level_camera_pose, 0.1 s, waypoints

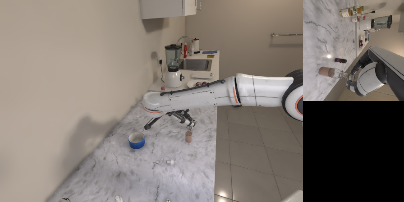R 166 475 622, 74 68 0, 0 -1 100, 11, tips 22 43 176, 22 87 179, 10 64 89, -14 61 79, -31 59 72. Camera 612, -3 49 87, 100 7 0
R541619405574568500500499600011t500500500i500500500m500500500r500500500l500500500

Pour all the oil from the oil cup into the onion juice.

R541619405580560500500499600000t501509498i501489496l501500501
